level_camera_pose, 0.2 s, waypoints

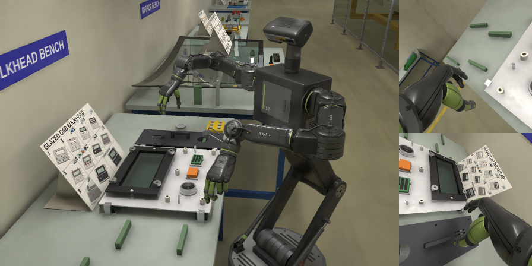R -144 649 1616, 0 100 0, -72 0 -69, 81, tips 15 -1 125, 24 94 126, 7 95 125, -10 40 66, -21 39 59. L 44 722 1031, 0 100 0, 54 0 84, 51, tips 15 -9 126, 22 -86 127, 5 -64 118, -10 -40 66, -22 -39 59. Base. Camera 846, -1 43 90, 100 1 0
R464662654500600500428500431081t500500500i500500500m500500500r500500500l500500500 L511681508500600500554500584051t500500500i500500500m500500500r500500500l500500500 B500500500

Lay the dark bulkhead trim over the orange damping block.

Rt500499500 L511681508500600500554500584069t500522498i494481497m501520458r500500499
